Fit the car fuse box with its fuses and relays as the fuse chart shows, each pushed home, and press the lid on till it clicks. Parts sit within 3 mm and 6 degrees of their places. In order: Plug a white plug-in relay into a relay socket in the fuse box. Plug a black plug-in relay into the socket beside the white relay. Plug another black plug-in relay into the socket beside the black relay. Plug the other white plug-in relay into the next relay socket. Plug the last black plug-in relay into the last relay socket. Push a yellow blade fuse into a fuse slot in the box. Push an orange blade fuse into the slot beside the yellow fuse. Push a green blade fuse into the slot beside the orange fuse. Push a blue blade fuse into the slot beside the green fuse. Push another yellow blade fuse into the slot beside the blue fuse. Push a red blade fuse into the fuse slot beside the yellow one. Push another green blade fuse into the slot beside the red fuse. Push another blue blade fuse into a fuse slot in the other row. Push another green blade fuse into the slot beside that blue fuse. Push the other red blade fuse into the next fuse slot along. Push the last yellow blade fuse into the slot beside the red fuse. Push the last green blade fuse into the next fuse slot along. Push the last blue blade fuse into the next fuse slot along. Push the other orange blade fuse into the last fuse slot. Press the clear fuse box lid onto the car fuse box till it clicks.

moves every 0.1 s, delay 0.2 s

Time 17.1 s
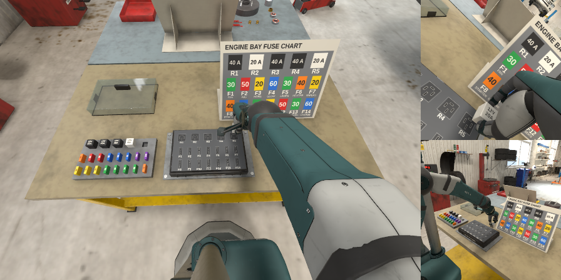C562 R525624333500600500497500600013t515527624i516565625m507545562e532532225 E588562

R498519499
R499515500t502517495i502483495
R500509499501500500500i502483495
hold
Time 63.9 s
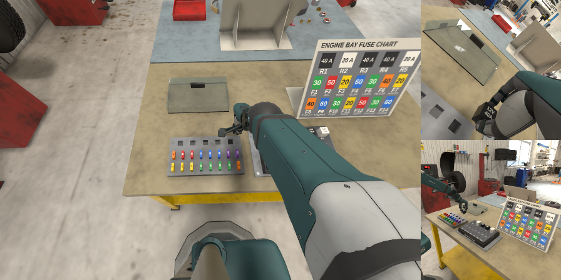C562 R525624333500600500497500600012t515528625i515566625m507545563e532532225 E588562

B549500500
B541500500
B532500500
B521500500
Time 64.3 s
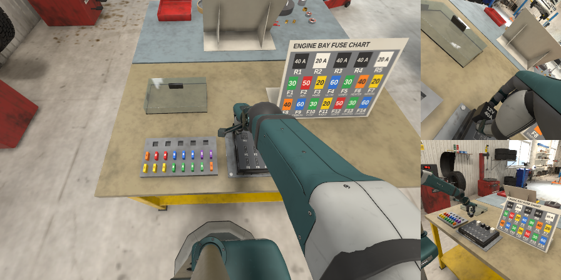C562 R525624333500600500497500600012t515528625i515566625m507545563e532532225 E588562

B509500500
hold
hold
hold
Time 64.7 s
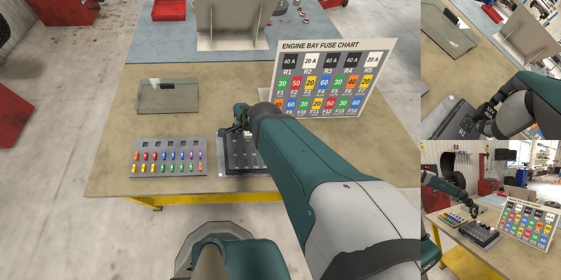C562 R525624333500600500497500600012t515528625i515566625m507545563e533532225 E588562

hold
hold
R500508500
R500516500t501517495i503483495
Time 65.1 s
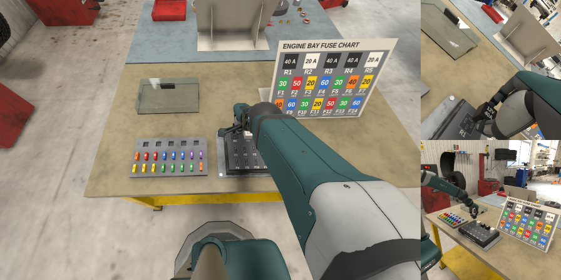C562 R525624333500600500497500600012t515528625i515566625m507545563e532532225 E588562

R500518500t500518494i503482494
R499514499
R500508499
hold
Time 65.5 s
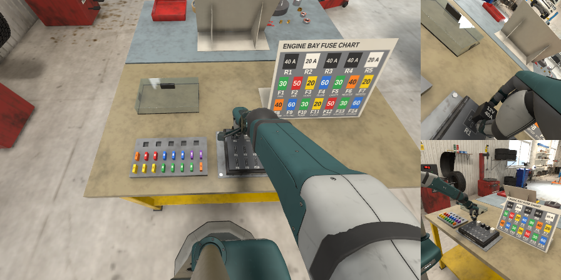C562 R525630333500600500497500600012t514528624i515565625m507545563e532533228 E588562

R500500500
hold
Rt503518495
R499500500
R499501500
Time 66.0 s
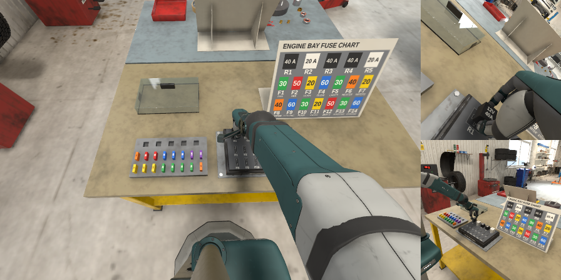C562 R525631333500600500497500600012t514528624i515565625m507545563e532533228 E588562

R499505500
R500507499
R500505499
hold
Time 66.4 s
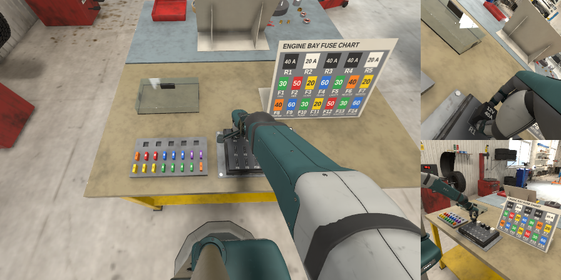C562 R525633333500600500497500600012t515528624i515565625m507545563e532534229 E588562

hold
R500508500t503524492i504477492
R500513500t503526491i504476491
R500514500
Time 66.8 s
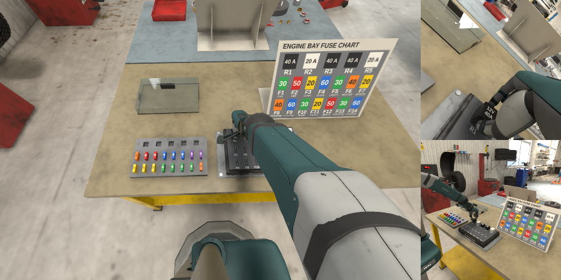C562 R525634333500600501497499600011t515528624i515565625m507545563e532534230 E588562

R499514499i504476491
hold
hold
hold
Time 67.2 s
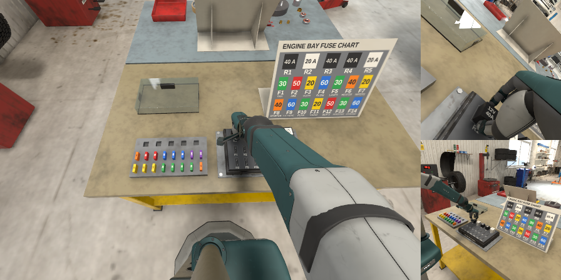C562 R525636333500600501497499600011t514528624i515565625m507545563e532534231 E588562

R499507499t502513497i502487497
R499505499t500501500i500499500
R499503499t500498500i500502500
R499500499t500496500i500504500
R500490500t500496500i500503500
R500480498
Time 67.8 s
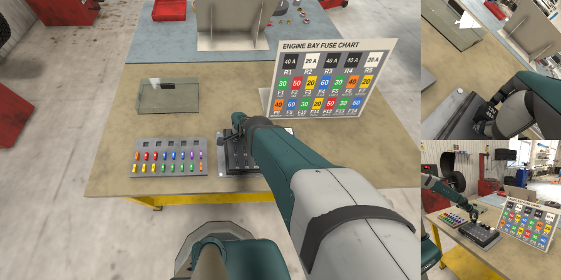C562 R525636333500600500497500600014t514526624i515567625m507545563e532534230 E588562

R500479487i500501500m500499503
R501482475t501499500i500501500m500499506
R502490462m500499507
R502497453m500500506
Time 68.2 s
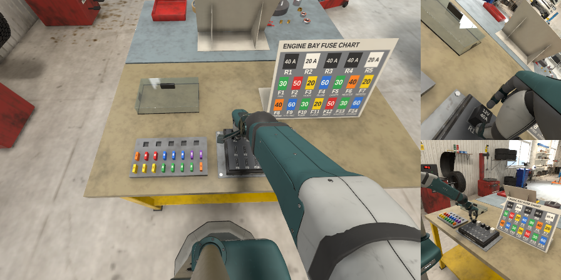C562 R525629329500600500497500600018t514523624i515570626m507544564e532531222 E588562

R502501449m500500502
R503501452m499500502
R502501470m499500502
R501500489
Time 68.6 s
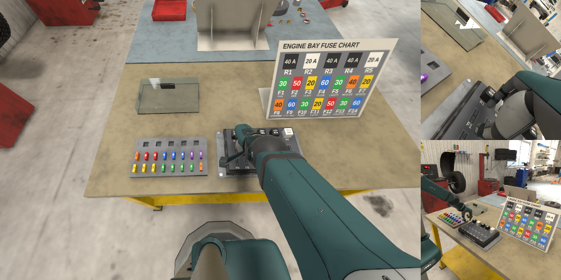C562 R526627307500600501497499600019t515523624i515571626m507543571e533527204 E588562

Rm500500502
Rm500500502
hold
B494500500
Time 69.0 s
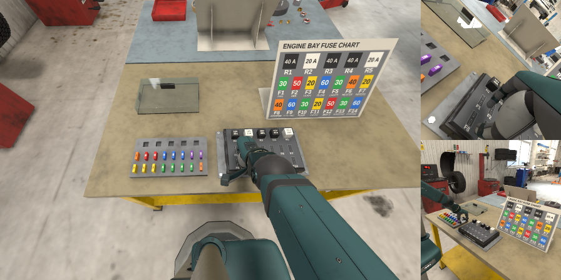C562 R526627305500600500497500600019t515523624i515571626m506543573e533527201 E588562

B483500500
R498500500 B471500500
B460500500
B451500500
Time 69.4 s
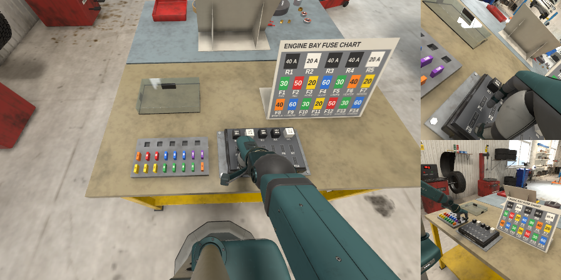C562 R526627305500600500497500600019t515523624i515571626m506543574e531527201 E588562

B443500500
B437500500
B434500500
B433500500
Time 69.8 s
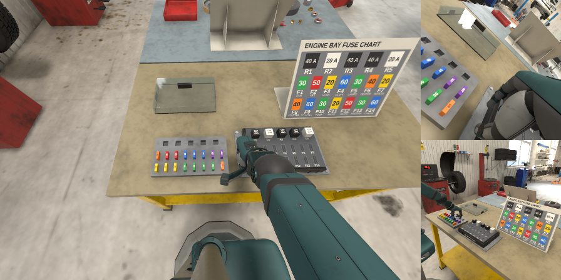C562 R526627305500600500497500600019t515523624i515571626m506543574e533527202 E588562

B434500500
B437500499
B444500499
B452500500
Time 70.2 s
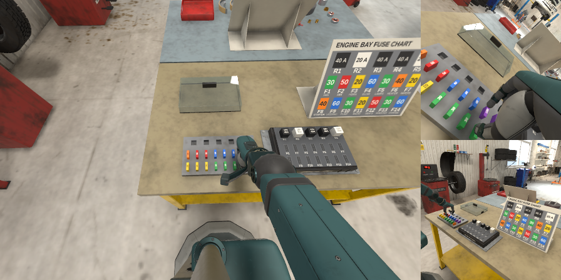C562 R526627305500600500497500600019t515523624i515571626m506543574e530527201 E588562

B462500500
B472500500
B484500500
hold
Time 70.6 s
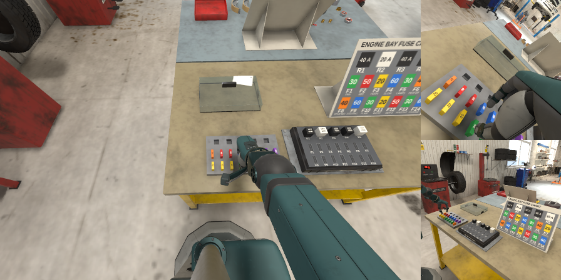C562 R527627305500600500497500600019t515523624i515571626m506543574e534527202 E588562

hold
hold
hold
R501517499
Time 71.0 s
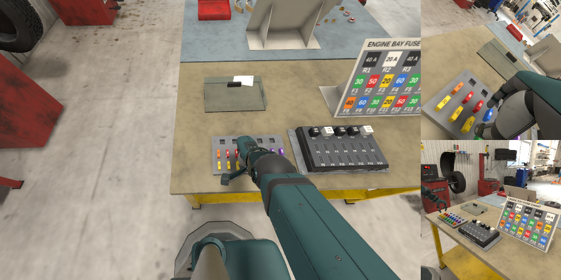C562 R526627305500600500497500600019t515523624i515571626m506543574e533527202 E588562

R502533499
R501535500
R500527500
R500517499
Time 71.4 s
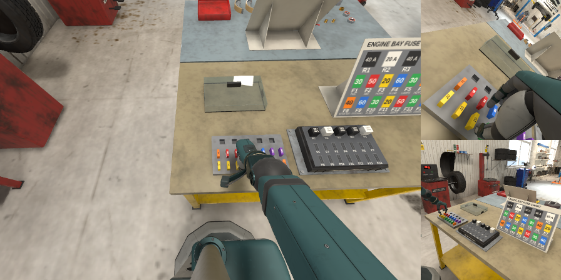C562 R527638304500600500497500600019t515523624i515571626m506543574e533528208 E588562

R500510500
R500505500
Ri500501500
hold
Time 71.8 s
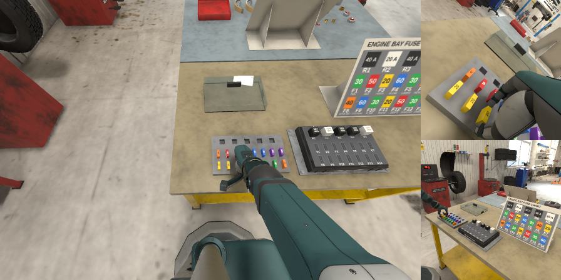C562 R527643305500600500497500600018t515523624i515570625m506543574e533529213 E588562

hold
Rt501512500i501488500
hold
Rt500511500i500491500
Rt500504498i500496498
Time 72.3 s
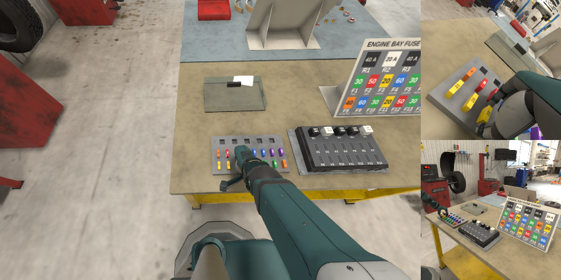C562 R527643305500600500497500600013t515526625i515566627m506543574e533529213 E588562

Rt501508497i501492496m500500498
Rt501511496i502488495m500500497
R500497500i502489497m500500497
R500490500t501513497i502488497m500500497
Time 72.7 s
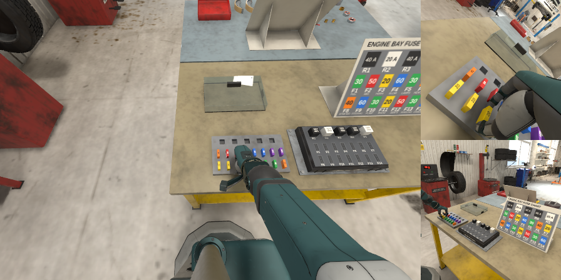C562 R527643305500600500497500600013t515526625i515566625m506543573e533529213 E588562

R500478501m500500497
R500464504
R499461511t501512497m500500497
R499470520
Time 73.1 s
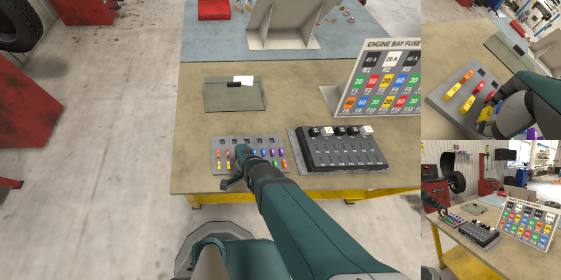C562 R527637305500600500497500600013t515527624i515566625m506543569e533528207 E588562

R498483527m500500497
R498492529
R498497523m500500497
R499499511
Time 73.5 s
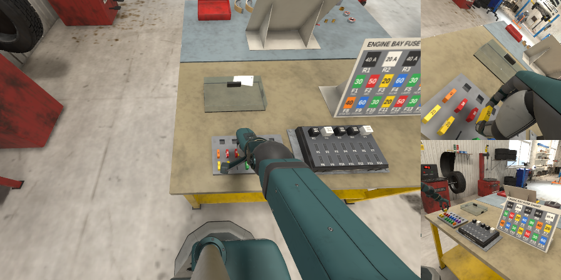C562 R526625314500600500497500600013t515527624i515566625m506543566e533528210 E588562

hold
Rm500501499
hold
B502500500
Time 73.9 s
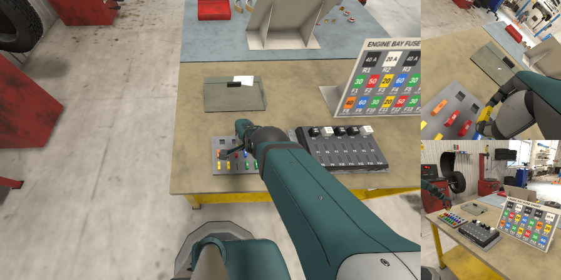C562 R526625318500600500497500600013t515527624i515566625m506543564e533529213 E588562

B507500500
B516500500
B525500500
B533500500
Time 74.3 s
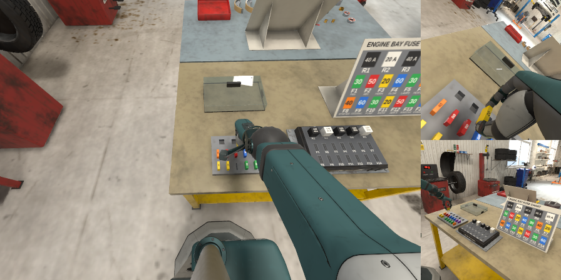C562 R526625318500600500497500600013t515527624i515566625m506544563e534529213 E588562

B541500500
B548500500
B554500500
B560500500
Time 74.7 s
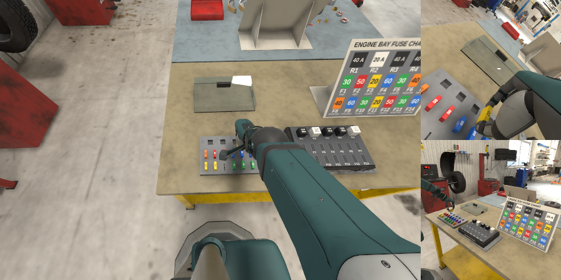C562 R526625318500600500497500600013t515527624i515566625m506544563e536529213 E588562

B565500500
B568500499
B570500499
B572500500
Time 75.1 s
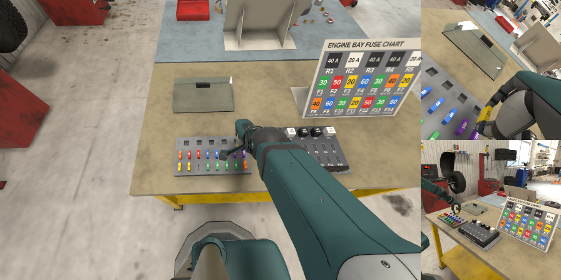C562 R526625318500600500497500600013t515527624i515566625m506544563e533529213 E588562

B572500500
B572500500
B570500500
B567500500
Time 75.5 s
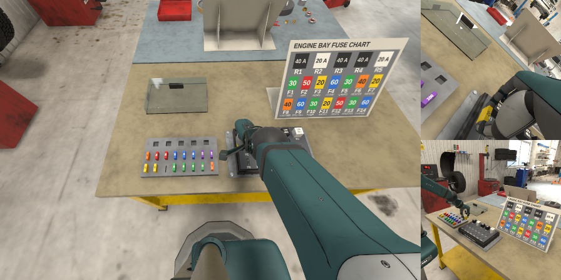C562 R526625318500600500497500600013t515527624i515566625m506544563e533529213 E588562

B563500500
B559500500
B553500499
B546500499
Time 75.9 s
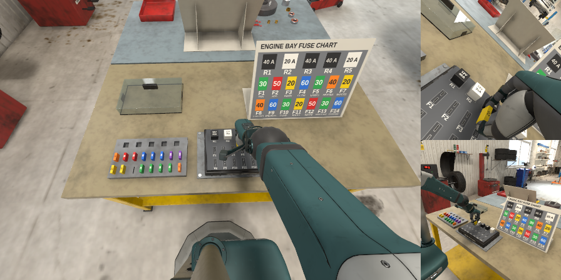C562 R526625318500600500497500600013t515527624i515566625m506544563e536529213 E588562

B539500500
B532500500
B523500500
B514500500
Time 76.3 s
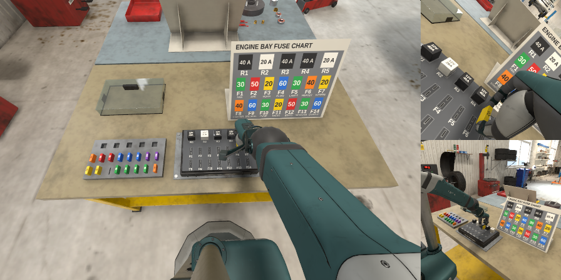C562 R526625318500600500497500600013t515527624i515566625m506544563e534529213 E588562

hold
hold
hold
R501507500t502517495i502484495m500501500 B500500500
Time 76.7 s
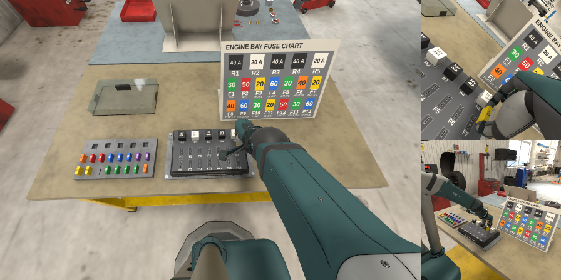C562 R526625318500600500497500600013t515527624i515566625m506544563e533529213 E588562

R502514500t502518495i502483495
R502516500
R501512500
R501507500
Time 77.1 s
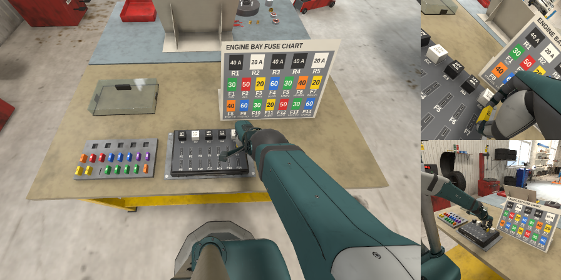C562 R526630318500600500497500600013t515527624i515566625m506545563e533529215 E588562

hold
hold
hold
hold
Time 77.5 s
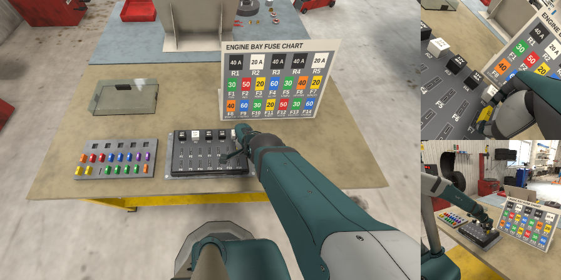C562 R526631318500600500497500600013t515527624i515566625m506545563e533530216 E588562

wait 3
R500501500
R500502500
R500505500
R500507500
R500505500
hold
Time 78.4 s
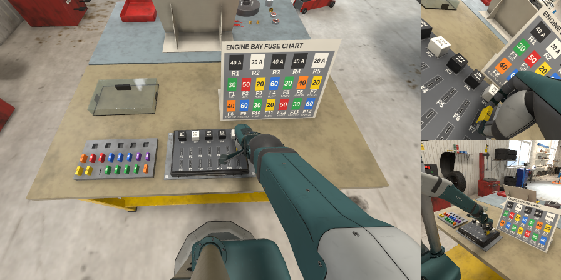C562 R526633318500600500497500600013t515527624i515566625m506545563e533530218 E588562

hold
R500507500t502521494i503480494
R500512500t502521493i503479493
R500512500t502522493
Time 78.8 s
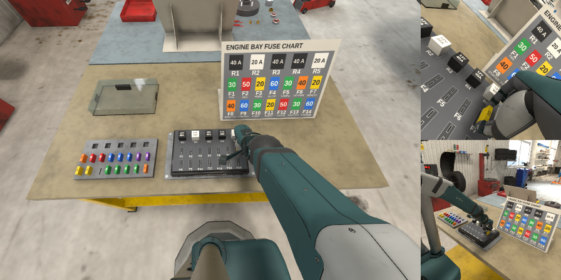C562 R526635319500600500497500600013t515527624i515565625m506545563e533530218 E588562

R500510500
R500507500
hold
hold
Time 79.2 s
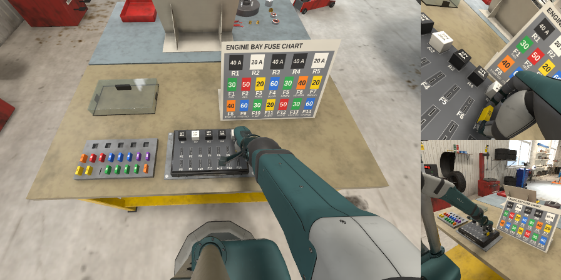C562 R526636319500600501497499600013t515527624i515565625m506545563e533530220 E588562

R500505499t501511497i502489497
R500503499t500499500i500499500
R500502499t500498500i500502500
R500499500t500496500i500504500
R501489500
R501478499
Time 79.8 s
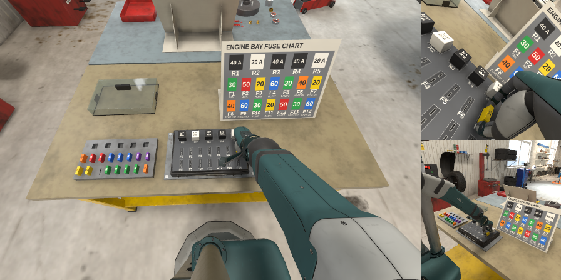C562 R526636318500600500497500600017t514525624i515569625m506545563e533530219 E588562

R500477493m500499504
R499482486m500500506
R499491471i500501500m500500506
R499497460m500500503
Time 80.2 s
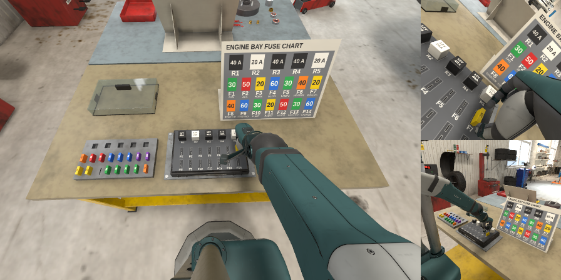C562 R526628316500600500497500600019t514523624i515570625m506544566e533528212 E588562

R499500470m500500502
Rm500500502
R499501500m500500502
Rm500500502
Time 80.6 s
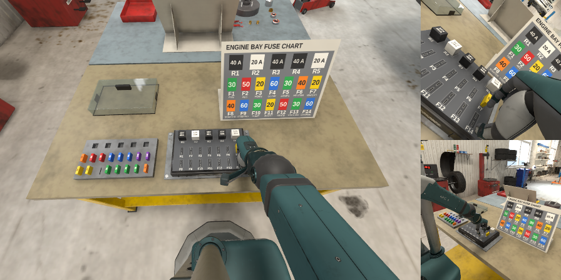C562 R526627304500600500497500600020t514523624i515571625m506544570e533527201 E588562

Rm500500502
Rm500500502
B498500500
Rm500500502 B490500500
